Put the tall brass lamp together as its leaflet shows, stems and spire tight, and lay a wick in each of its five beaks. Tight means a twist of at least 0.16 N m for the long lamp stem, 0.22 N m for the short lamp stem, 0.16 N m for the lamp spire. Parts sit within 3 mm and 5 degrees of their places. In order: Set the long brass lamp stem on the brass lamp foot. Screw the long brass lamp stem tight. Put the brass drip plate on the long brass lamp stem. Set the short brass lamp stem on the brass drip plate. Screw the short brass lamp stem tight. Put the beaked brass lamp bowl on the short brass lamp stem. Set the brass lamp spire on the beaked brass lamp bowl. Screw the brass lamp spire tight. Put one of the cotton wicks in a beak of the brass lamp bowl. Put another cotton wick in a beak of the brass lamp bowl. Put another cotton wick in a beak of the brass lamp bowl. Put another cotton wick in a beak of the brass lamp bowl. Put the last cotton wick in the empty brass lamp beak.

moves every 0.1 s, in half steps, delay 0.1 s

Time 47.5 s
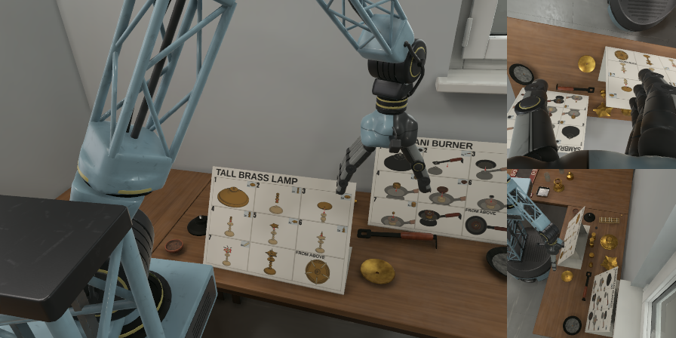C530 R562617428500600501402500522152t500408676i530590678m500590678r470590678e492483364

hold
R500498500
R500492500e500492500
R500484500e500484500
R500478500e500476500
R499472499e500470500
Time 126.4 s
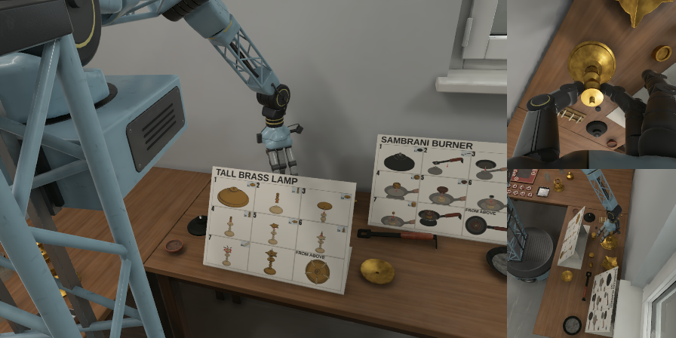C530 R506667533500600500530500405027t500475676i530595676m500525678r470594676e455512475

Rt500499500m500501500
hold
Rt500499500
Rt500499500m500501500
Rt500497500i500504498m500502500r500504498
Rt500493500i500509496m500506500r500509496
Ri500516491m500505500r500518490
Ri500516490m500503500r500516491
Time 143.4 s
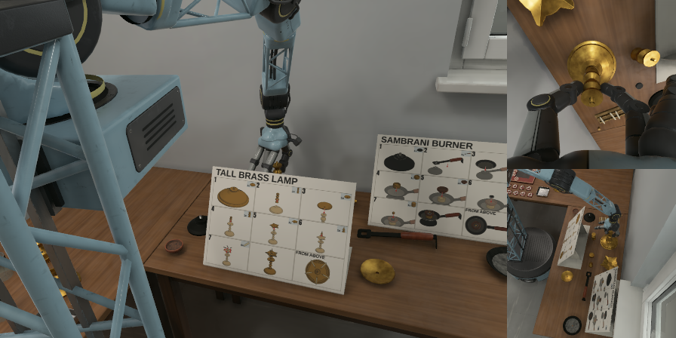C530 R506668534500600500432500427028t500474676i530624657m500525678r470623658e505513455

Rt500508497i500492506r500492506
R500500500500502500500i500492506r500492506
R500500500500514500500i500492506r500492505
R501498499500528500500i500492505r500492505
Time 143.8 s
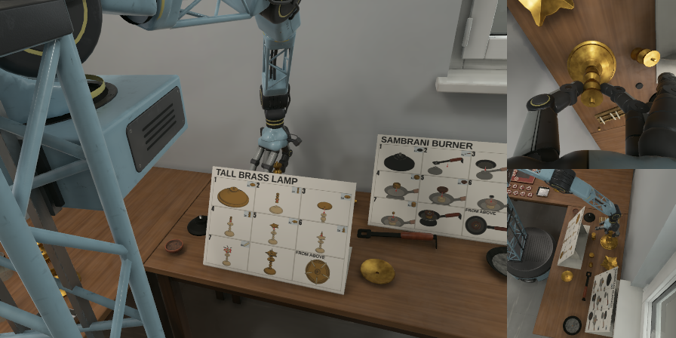C530 R506668534500600500432500427027t500475676i530615665m500525678r470614665e505513455

R501500499501548499500t500508498i500492505r500492505
R500500500501566499500i500492504r500492505
R499498499500582500500i500492504r500492505
R500500500501592501500i500493504r500492504e483490511
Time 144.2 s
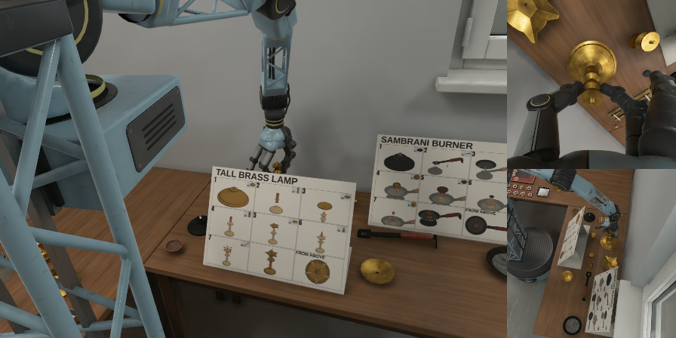C530 R506668534500600501412501453027t500474676i530605672m500524677r470604672e502512457

R500500500500596500500i500493503
R499498499500596500500
R499500499500596500500
R499500499500600500500
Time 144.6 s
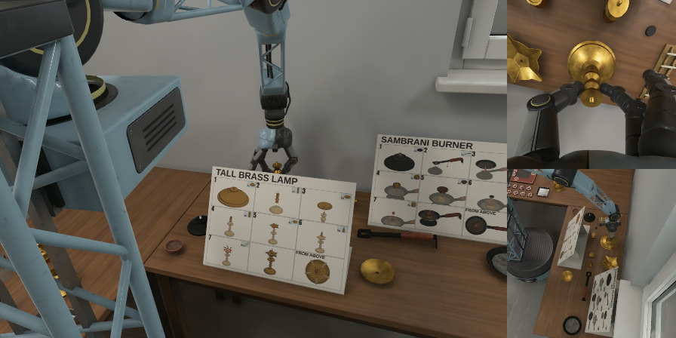C530 R506668534500600501402500521027t500475676i530595676m500524678r470596676e497509460

R500498500499600501500
R499498501500600500500
R497500500500600500500
R497498500500602500500
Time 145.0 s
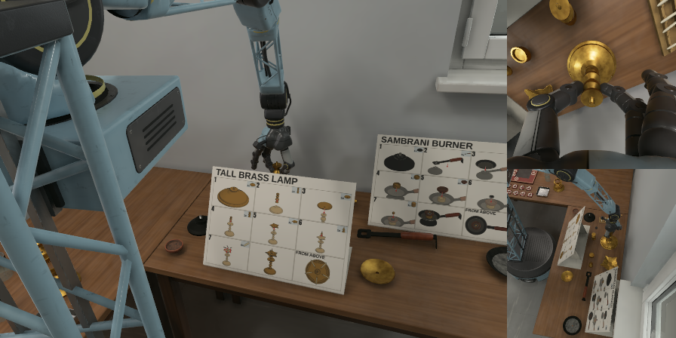C530 R506668534501600500442500581027t500475676i530595676m500524678r470596676e490507464

R499500501500602500500
R499500501500600500500
R497500500500600500500
R499500501501600501500
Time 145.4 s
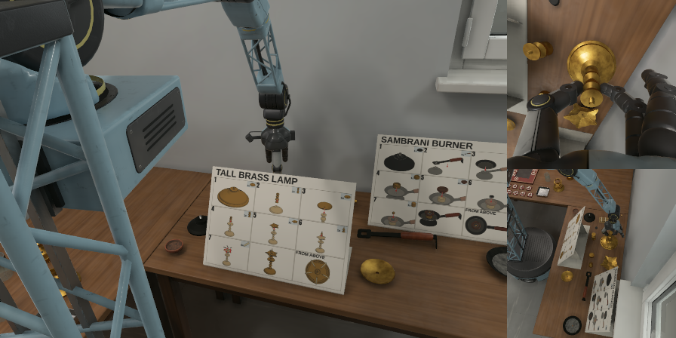C530 R506668533501600500513500599027t500474676i530595676m500524677r470596676e483507467

R499500501500600500500
R499500501500600500500
R499500501500600500500
R500500503501602499500
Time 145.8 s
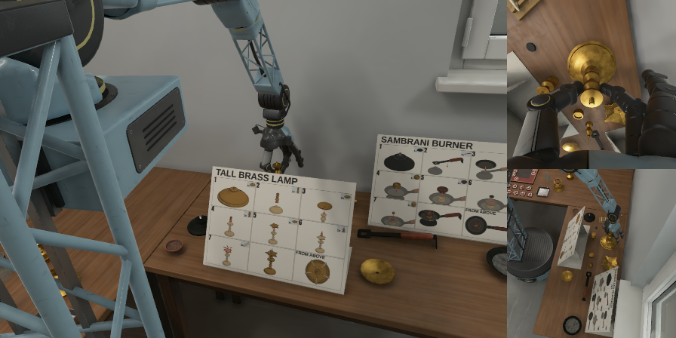C530 R506668533500600500577500564027t500474676i530595676m500524677r470596676e476507470

R500500503500602500500
R500500503500600500500
R501500499500600500500
R500500497500600500500
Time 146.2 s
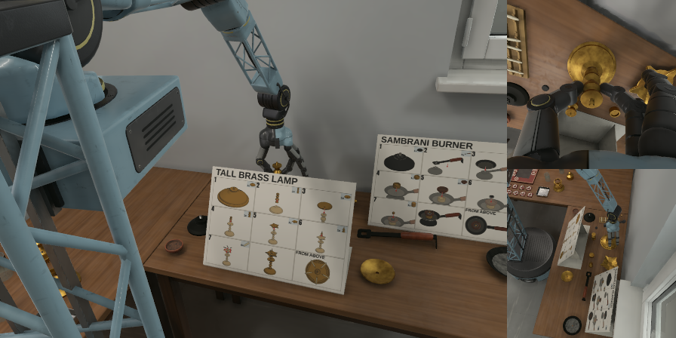C530 R506668534500600500600500495027t500474676i530595676m500524677r470596676e468508472

R500500497500600500500
R500500497500598500500
R500500500500588500500
R499500499499576499500
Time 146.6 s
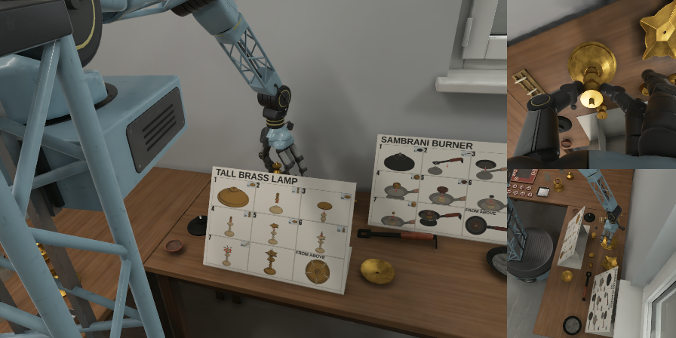C530 R506668534499600500571501429027t500475676i530595676m500525678r470596676e461510474

R499500499499558499500
R499500499500542500500
R501500499500522500500
R501500499500508500500
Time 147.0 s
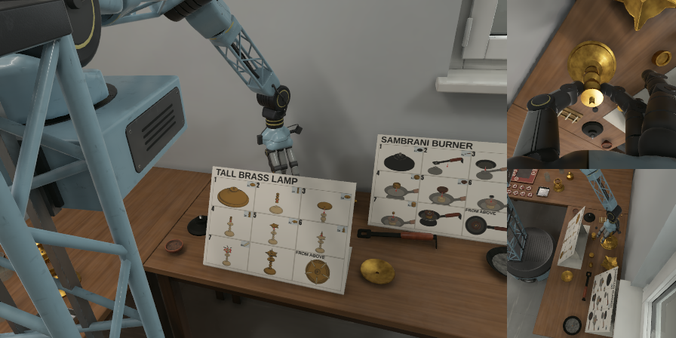C530 R506668533500600500533500406027t500475676i530595676m500525678r470596676e456512475

hold
R500500500
hold
hold
hold
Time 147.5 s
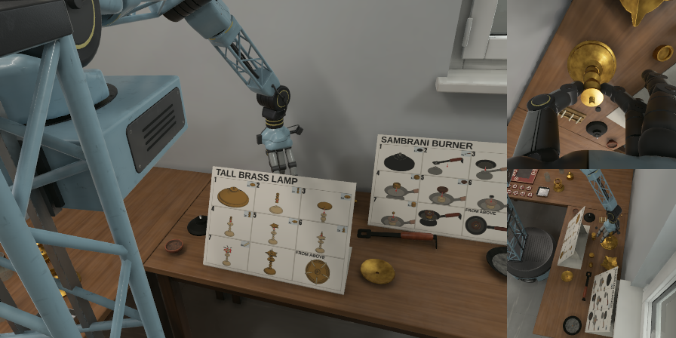C530 R506668533500600500530500405027t500475676i530595676m500525678r470596676e456512475

hold
Rt500506498m500491498r500499500
Rt500502499m500497499
Rt500499500m500501500r500501500
Rr500501500
Rt500499500m500501500
Rt500499500
Rt500497500m500503500
Rt500492500i500510495m500506500r500509495
Rt500493500i500517491m500505500r500517490
Rt500496500i500517490m500502500r500517490
